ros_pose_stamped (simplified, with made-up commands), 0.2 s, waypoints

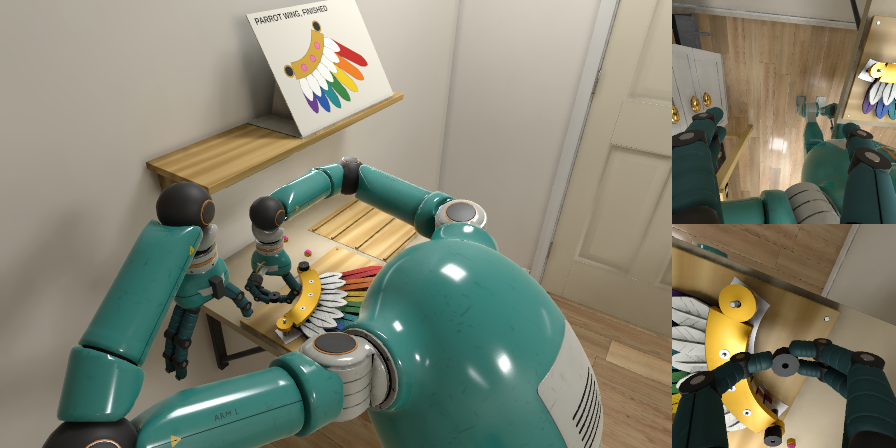R 426 24 54, 1 2 -100, 93 36 2, 17, tips 0 -19 129, 12 13 130, -12 19 131. L 299 288 235, 0 0 -100, 0 -100 0, 126, tips 0 75 145, 12 -74 147, -12 -74 147. Base. Camera -172 605 774, 50 -69 -53, -82 -58 -2
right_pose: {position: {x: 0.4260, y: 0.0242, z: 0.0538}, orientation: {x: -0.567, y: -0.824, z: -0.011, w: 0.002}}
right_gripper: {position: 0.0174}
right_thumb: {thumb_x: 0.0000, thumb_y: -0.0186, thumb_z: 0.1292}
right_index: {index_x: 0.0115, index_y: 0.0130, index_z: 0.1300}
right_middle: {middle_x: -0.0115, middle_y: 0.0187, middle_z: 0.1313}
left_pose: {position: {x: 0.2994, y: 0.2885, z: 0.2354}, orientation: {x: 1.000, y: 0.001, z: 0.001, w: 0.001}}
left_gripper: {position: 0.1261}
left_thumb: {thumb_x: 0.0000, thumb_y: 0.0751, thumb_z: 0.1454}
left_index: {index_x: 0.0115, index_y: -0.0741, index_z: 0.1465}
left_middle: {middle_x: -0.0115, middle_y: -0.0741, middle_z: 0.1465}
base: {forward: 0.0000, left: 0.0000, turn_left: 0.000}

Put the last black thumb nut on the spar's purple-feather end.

right_pose: {position: {x: 0.4057, y: 0.0373, z: 0.0568}, orientation: {x: -0.367, y: -0.930, z: -0.011, w: 0.004}}
right_gripper: {position: 0.0025}
right_thumb: {thumb_x: 0.0000, thumb_y: -0.0118, thumb_z: 0.1253}
right_index: {index_x: 0.0115, index_y: 0.0126, index_z: 0.1302}
right_middle: {middle_x: -0.0115, middle_y: 0.0097, middle_z: 0.1273}
left_pose: {position: {x: 0.2994, y: 0.2885, z: 0.2352}, orientation: {x: 1.000, y: 0.001, z: 0.001, w: 0.001}}
base: {forward: 0.0001, left: 0.0000, turn_left: 0.000}
